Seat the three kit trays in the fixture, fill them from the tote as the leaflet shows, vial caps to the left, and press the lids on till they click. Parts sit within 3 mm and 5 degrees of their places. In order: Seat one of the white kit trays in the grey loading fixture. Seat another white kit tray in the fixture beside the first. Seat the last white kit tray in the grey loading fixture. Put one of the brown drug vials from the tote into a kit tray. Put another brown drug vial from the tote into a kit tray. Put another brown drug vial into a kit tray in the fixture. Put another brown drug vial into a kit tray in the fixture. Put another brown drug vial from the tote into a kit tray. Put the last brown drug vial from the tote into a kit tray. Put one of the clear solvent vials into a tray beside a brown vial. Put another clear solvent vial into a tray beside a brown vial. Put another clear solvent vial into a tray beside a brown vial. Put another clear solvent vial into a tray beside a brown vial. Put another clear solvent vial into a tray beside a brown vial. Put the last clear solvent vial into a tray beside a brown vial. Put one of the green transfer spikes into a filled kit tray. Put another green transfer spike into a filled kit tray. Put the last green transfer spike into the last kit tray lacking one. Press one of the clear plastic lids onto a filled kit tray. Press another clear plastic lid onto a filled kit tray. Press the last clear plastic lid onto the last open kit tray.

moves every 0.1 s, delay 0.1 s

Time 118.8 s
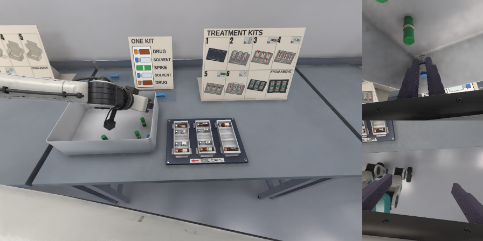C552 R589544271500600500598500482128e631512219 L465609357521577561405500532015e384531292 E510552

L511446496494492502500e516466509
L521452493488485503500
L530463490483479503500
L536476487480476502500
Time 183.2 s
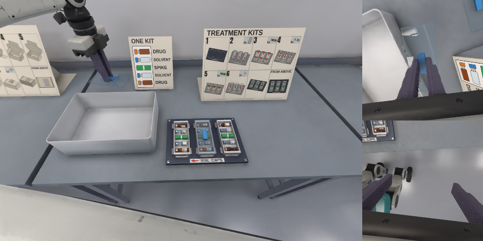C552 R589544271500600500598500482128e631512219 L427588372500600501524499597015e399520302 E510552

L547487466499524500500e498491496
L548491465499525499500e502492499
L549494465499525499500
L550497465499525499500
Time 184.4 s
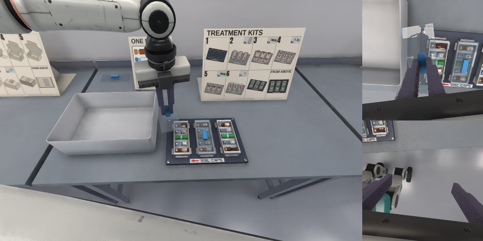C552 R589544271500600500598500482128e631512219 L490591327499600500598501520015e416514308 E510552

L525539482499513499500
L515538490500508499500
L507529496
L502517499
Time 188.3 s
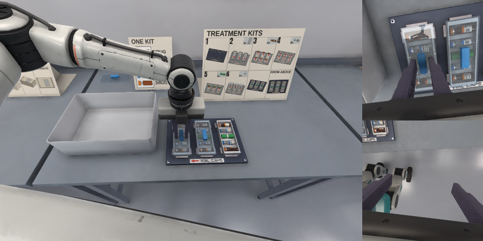C552 R589545271500600500598500482128e631512219 L499614320500600500600500502026e427526313 E510552

L499486501
L495474505501500500500
L490466510503500501500
L480464521505500501500
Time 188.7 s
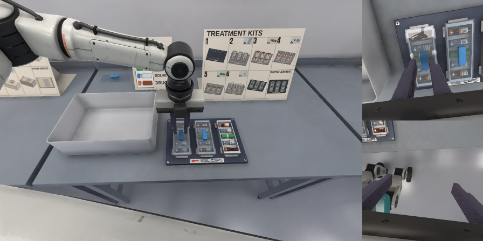C552 R589545271500600500598500482128e631512219 L498607321500600500600500502026e425523313 E510552

L471467532507499500500e474482489
L465475539509499500500e470485487
L462482542510500501500
L461488543510500501500
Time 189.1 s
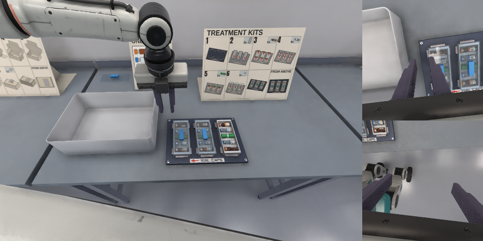C552 R589544271500600500598500482128e631512219 L485592336500599513600500503026e414515308 E510552

L460492544510499501532
L460496545510499501500
L460498545511499501500e478504489
L460501544511499501500e478504488
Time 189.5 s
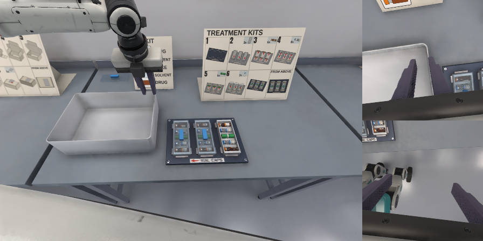C552 R589544271500600500598500482128e631512219 L467589355499596527600500504036e403516303 E510552

L460502544511500500500e481508490
L460504545511500500500e483510491
L460505545511499501500e486509492
L460507544511499501500
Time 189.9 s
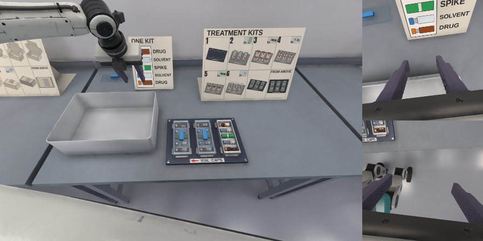C552 R589544271500600500598500482128e631512219 L449590375499590543600500504058e394519299 E510552

L461508544511499501500
L461510544511499501500
L461512544511500500500
L461513543511500500500e499512501
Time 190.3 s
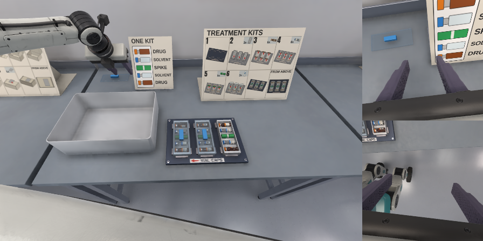C552 R589544271500600500598500482128e631512219 L432594395497583556600500505058e390525297 E510552

L462515543511499501500
L464517543511499501500
L465521541510500500500
L470522535509500500500
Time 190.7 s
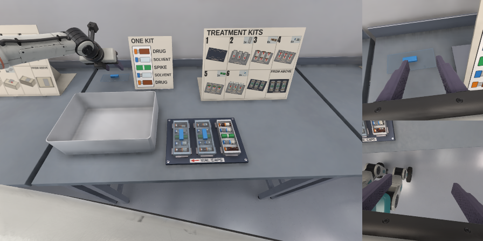C552 R589544271500600500598500482128e631512219 L417600411496575567600500506058e392531299 E510552

L476523528507499500500
L487519518505499500500
L495514508503500500500
L500507503
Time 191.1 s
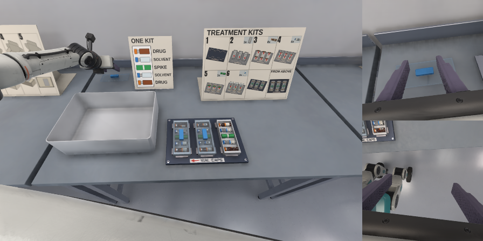C552 R589544271500600500598500482128e631512219 L406609423495568573600500506058e398540303 E510552

L501503501
hold
hold
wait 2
L501500501
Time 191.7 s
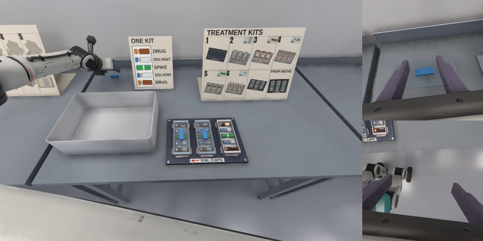C552 R589544271500600500598500482128e631512219 L405611424495567574600500506058e399542303 E510552

hold
L501500500
hold
hold
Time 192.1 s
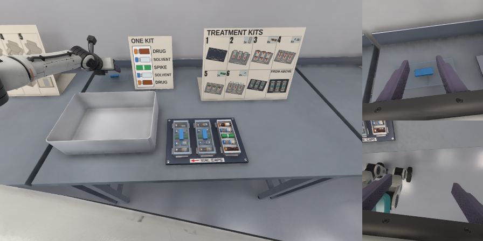C552 R589544271500600500598500482128e631512219 L406611424495567574600500506058e399542304 E510552

hold
L499506500
L499512499
L499515499
L499513500500500500474e505504501
